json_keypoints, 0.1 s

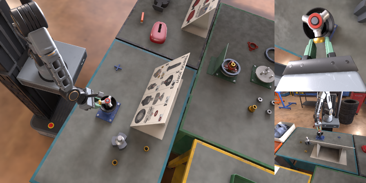R 360 -131 121, 53 22 -82, 39 -92 0, 29. Base. Camera 582 -511 1150, -3 44 -90, 97 24 9
{"arm": {"points": [297.2, -157.1, 219.4, 350.8, -108.5, 120.7, 369.7, -153.3, 120.8]}, "base": [0.0, 0.0, 0.000]}

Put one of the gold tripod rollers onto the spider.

{"arm": {"points": [297.7, -156.3, 220.3, 357.0, -120.9, 121.7, 364.8, -139.4, 121.7]}, "base": [0.1, 0.0, 0.000]}
